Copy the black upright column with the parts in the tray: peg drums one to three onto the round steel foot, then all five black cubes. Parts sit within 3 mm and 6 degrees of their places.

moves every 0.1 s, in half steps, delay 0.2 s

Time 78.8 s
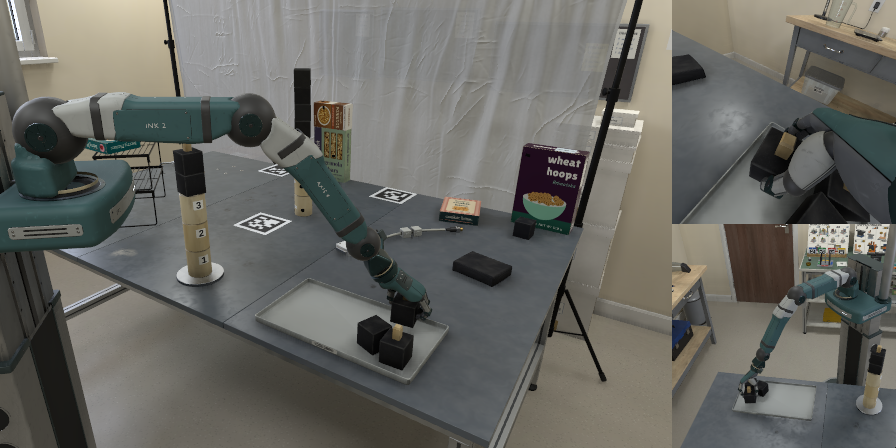C523 R544661506504589546590517460057t515511624i521583626m504584626e459546479

R444406527499492503500
R431416533499490503500
R423428540498490501500
R416436547500488500500
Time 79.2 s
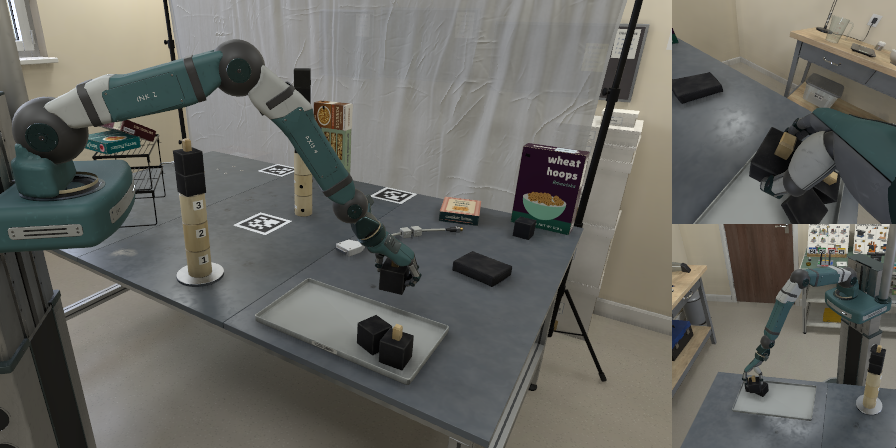C523 R534640510502589545592517463057t515511624i521583626m504584626e455523481

R413442548499486503500
R412444546499486503500
R412444546498484501500
R408446547498484501500
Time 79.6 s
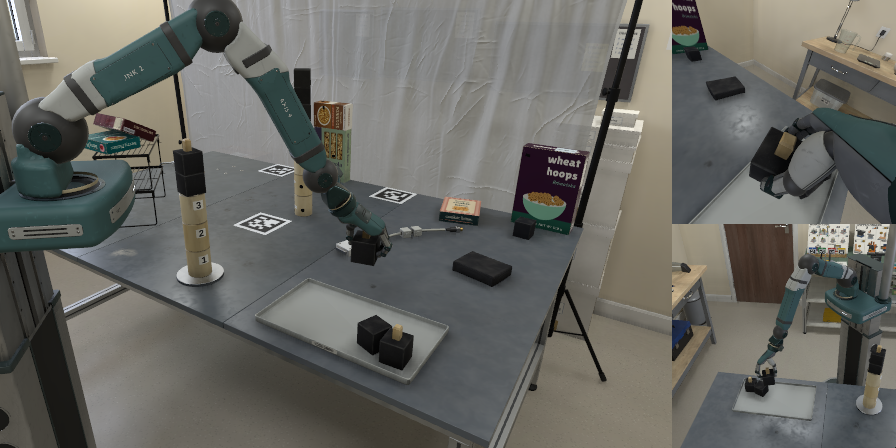C523 R517626519498589545595516472057t515511624i521583626m504584626e445504484

R409446549499484503500
R409446549499482503500
R411444549498482501500
R413442550500482500500
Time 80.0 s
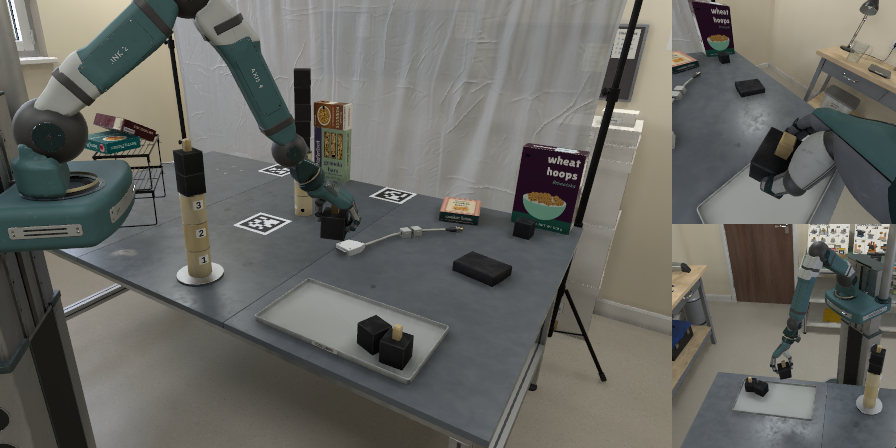C523 R500616527493590544597516481057t515511624i521583626m504584626e433490487

R413442550500480500500
R411444549498480501500
R409446549498478501500
R409448551498478501500
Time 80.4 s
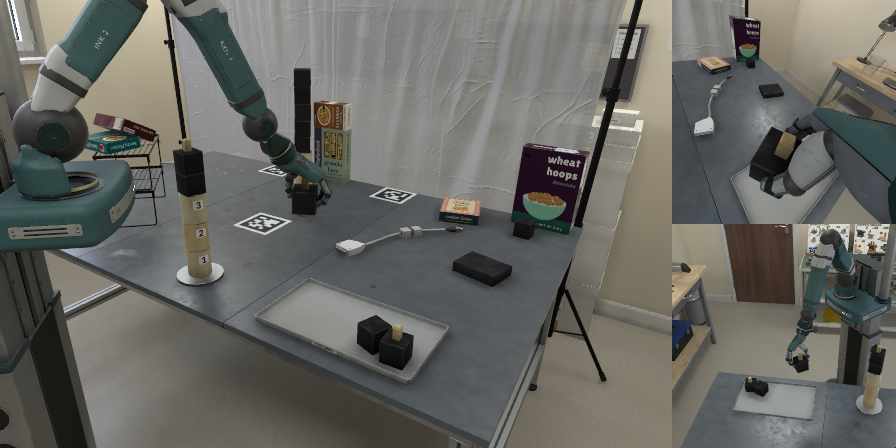C523 R481603536488590542599515495057t515511624i521583626m504583626e418479487

R408448552499478503500
R407446550498476501500
R407444550500476500500
R408444547500476500500
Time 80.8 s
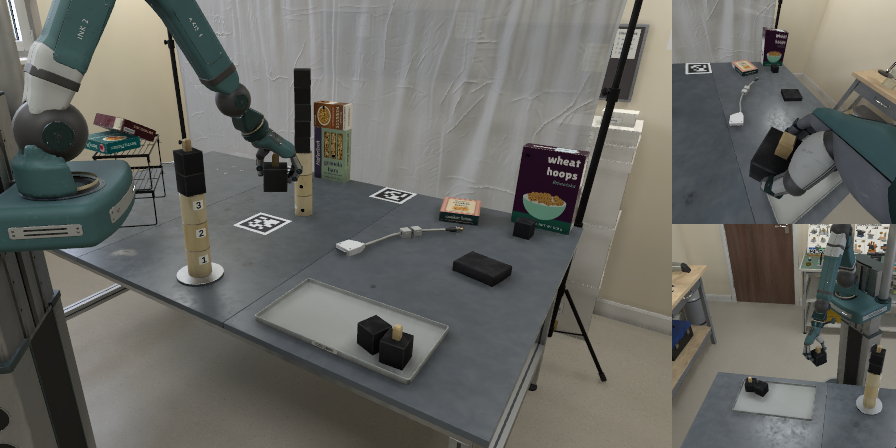C523 R460590546481590538598516512057t515511624i521583626m504583626e403471485

R409444549498474501500
R408442552498474501500
R406440554500474500500
R404442553500474500500
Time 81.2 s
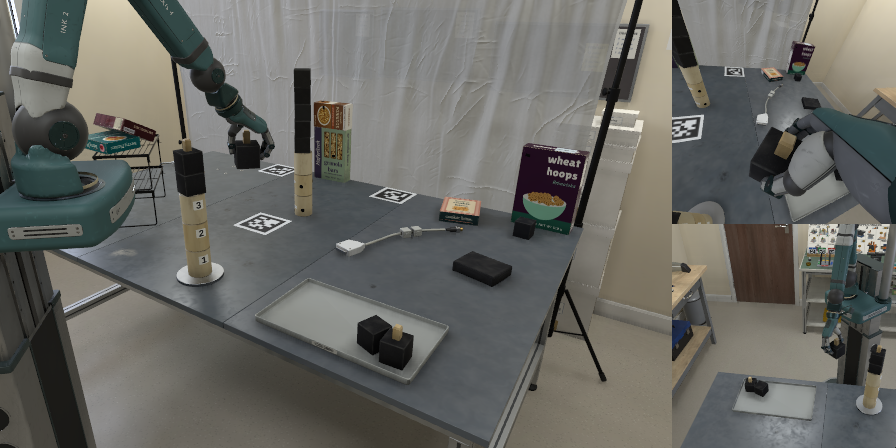C523 R441578555475591534594515530057t515511624i521583626m504583626e390466478

R403442551501474502500
R403442551501474502500
R408448547500474500500
R416458545500476500500
